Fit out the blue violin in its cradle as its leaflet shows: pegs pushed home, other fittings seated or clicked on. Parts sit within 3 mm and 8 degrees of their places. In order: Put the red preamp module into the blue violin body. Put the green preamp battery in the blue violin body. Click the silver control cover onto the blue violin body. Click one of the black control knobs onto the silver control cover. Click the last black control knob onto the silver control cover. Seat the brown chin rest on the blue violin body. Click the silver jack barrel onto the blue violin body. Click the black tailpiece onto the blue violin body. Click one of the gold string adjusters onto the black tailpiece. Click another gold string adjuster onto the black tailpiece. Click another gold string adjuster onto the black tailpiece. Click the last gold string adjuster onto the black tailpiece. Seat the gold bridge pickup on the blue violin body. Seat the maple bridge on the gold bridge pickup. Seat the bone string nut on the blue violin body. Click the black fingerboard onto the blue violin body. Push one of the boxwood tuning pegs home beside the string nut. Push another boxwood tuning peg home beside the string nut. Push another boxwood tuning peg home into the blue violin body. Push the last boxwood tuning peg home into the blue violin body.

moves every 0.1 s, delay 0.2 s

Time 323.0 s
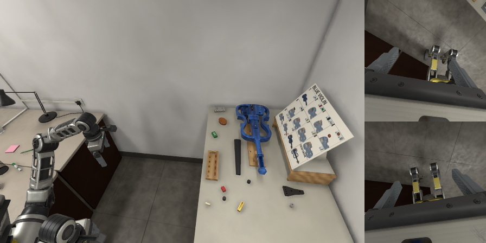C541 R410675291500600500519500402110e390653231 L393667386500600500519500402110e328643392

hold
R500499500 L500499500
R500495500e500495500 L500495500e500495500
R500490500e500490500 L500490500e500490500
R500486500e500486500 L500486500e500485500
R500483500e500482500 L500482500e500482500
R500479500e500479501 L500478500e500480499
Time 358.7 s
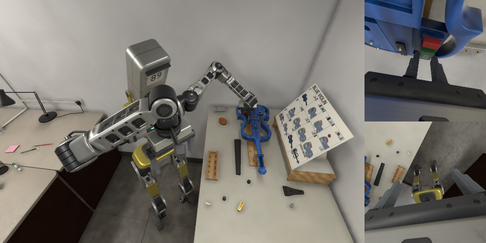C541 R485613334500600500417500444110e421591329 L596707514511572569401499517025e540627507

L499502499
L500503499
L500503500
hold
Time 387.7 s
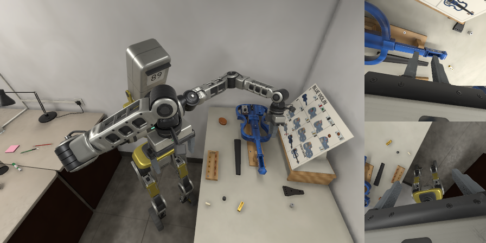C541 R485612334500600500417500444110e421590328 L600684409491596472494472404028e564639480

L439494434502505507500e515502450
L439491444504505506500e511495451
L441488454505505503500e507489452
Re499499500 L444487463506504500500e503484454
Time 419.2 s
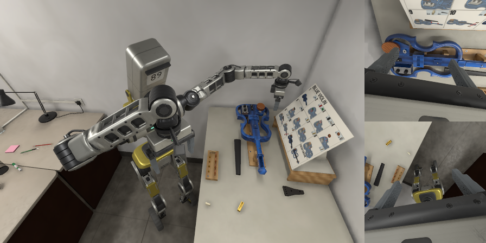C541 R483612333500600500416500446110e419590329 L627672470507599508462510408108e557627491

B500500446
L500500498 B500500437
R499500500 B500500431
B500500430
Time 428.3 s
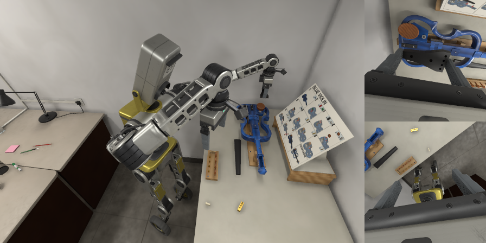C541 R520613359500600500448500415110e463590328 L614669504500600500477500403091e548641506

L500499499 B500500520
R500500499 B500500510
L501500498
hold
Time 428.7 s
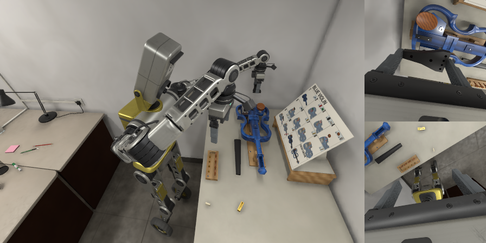C541 R524613364500600500453500412110e469590329 L609669514500600500483500401091e542641512

hold
hold
L500502500
L500510500
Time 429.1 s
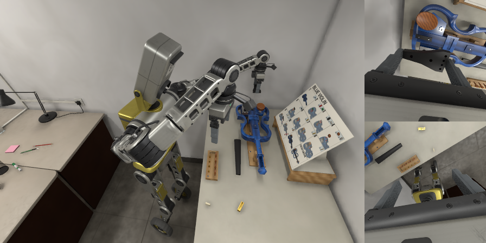C541 R524613363500600500453500412110e469590329 L610669514500600500483500401091e543641512

L500521499
L500533500
L500540500
L500543500
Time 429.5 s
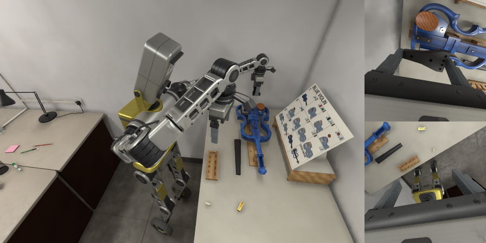C541 R524613364500600500453500412110e469590329 L609679513500600501483501401091e541645514

L500543500
L500539500
L500534500
L500526500
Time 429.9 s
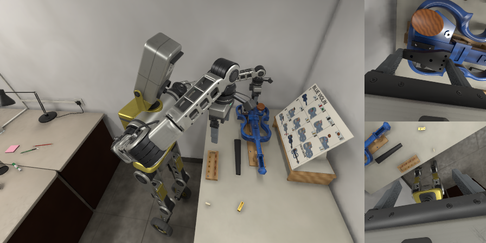C541 R524613364500600500453500412110e469590329 L609697514500600500483500401091e538652516

L500517500
L500508500
hold
hold
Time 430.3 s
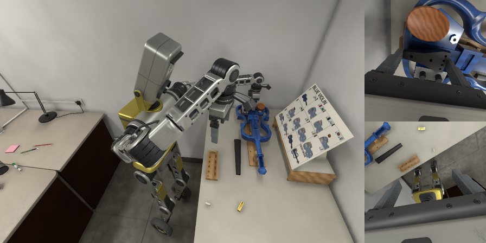C541 R524613364500600500453500412110e469590329 L610706514500600500483500401091e537654515

hold
L500500500
L499501499500501500500
L499502499
L500502500500500501500
L500503500
L500505500
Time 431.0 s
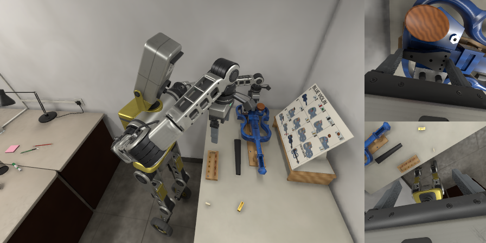C541 R524613364500600500453500412110e469590329 L609706513500600500482500402091e538655515

L500505500
L500505500
L500505500
L500506500
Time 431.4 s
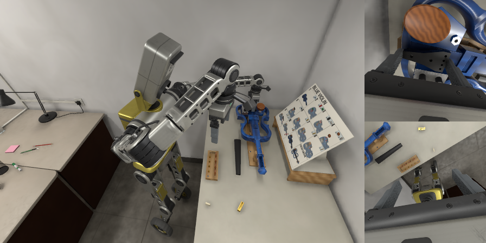C541 R524613364500600500453500412110e469590329 L609708513499600500483500402091e538655515

L499507500500500500500
hold
hold
L500504500
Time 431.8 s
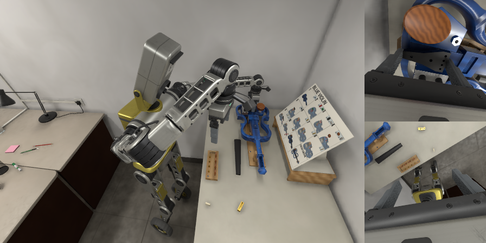C541 R524613363500600500453500412110e469590329 L609708513500600500483500402091e538655515

L500503500500500501514
L500502500500500500511
hold
L500499501500500500500
L499498500
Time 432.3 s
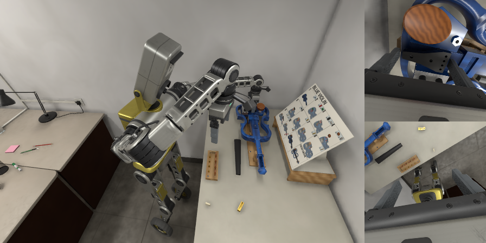C541 R524613364500600500453500412110e469590329 L609709513500600501483500402102e537656515

L499491499
L498482498
L492473492
L483470482500500500460
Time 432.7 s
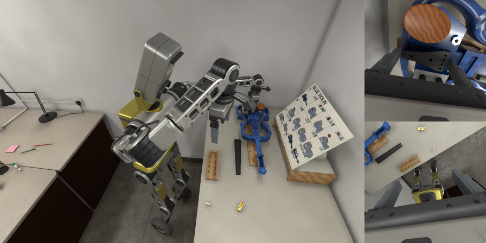C541 R524613364500600500453500412110e469590329 L609706513499600501483500402102e537654516

L473482472500500500460e484489521
L465497464500500500460
L460505459499500501460
L458506457499500501477
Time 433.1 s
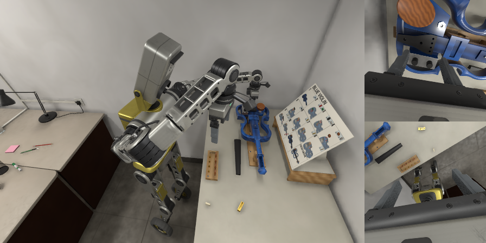C541 R524613364500600500453500412110e469590329 L600697504500600501483501402059e530650524

L458506457
L458506457
L458506457
L459506457
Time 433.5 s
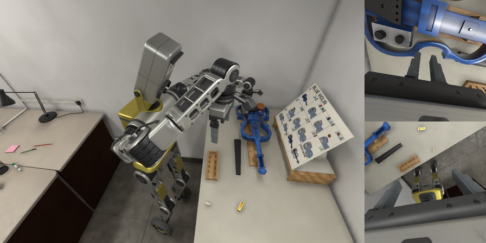C541 R524613364500600500453500412110e469590329 L585699487500600502482502402021e526647528

L459506457
L459506457
L459506457
L459505457499500501500e514524479
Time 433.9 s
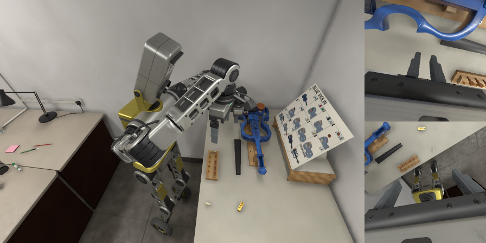C541 R524613364500600500453500412110e469590329 L565701466500600502483502402021e528652525

L459505458e515527473
L459505458499500500500e516526468
L459505458e520516464
L460505458e524507459
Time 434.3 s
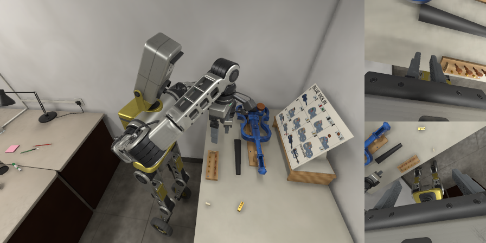C541 R524613364500600500453500412110e469590329 L549703449500600501483501402021e533661517

L461507459e524503456
L464510463e519502456
L474519473e509508469
L484527484
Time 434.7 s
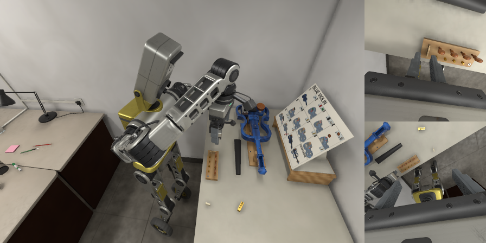C541 R524613363500600500453500412110e469590329 L530707428501600501482501402021e545666494

L493525493
L498517498
L500509500
hold
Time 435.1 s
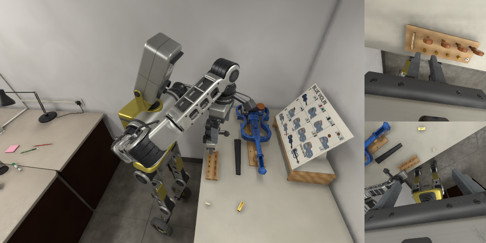C541 R524613364500600500453500412110e469590329 L524717421500600501483501402021e544671489

hold
hold
L499506501
L499513502
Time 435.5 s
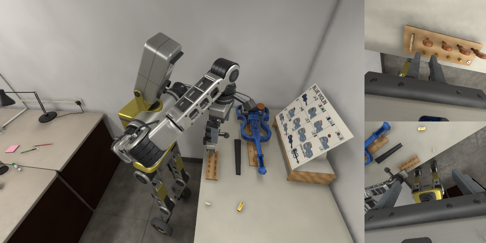C541 R524613364500600500453500412110e469590329 L524718421500600501483501402021e544672490

L499516502
L500516500
L500514500
L500511500499500500500
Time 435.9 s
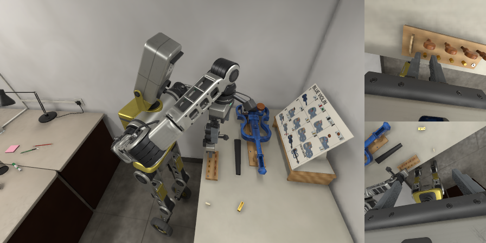C541 R524613364500600500453500412110e469590329 L524724422500600501483501402021e542674491

L500507500
hold
hold
L500500500500500500479
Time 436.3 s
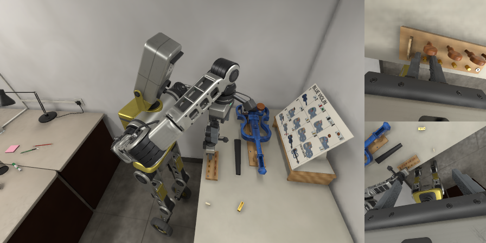C541 R524613364500600500453500412110e469590329 L524728422500600500483500402021e542675492

hold
hold
hold
L500498500
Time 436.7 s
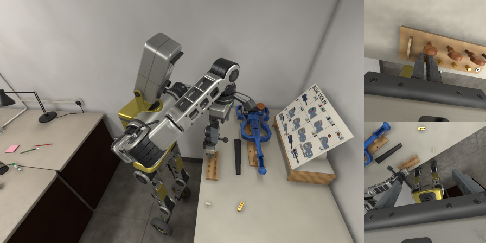C541 R524613364500600500453500412110e469590329 L524728422500600500483500402007e542675492

L500490500
L501479500
L504466503
L508457508
L518459518
